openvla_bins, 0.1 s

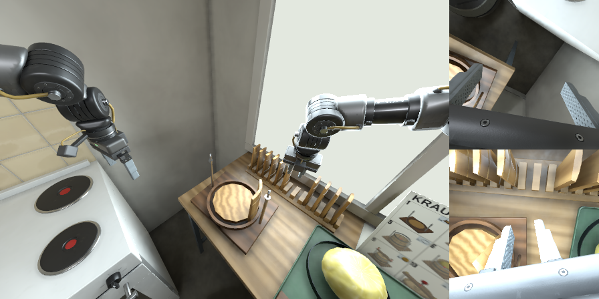R 278 91 593, 12 62 77, 87 31 -39, 30. L -325 59 476, 0 79 62, -87 -31 39, 110. Base. Camera 683, 0 -79 -62

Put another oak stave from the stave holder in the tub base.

148 130 133 128 137 136 70 128 128 128 128 128 128 255 128 128 128
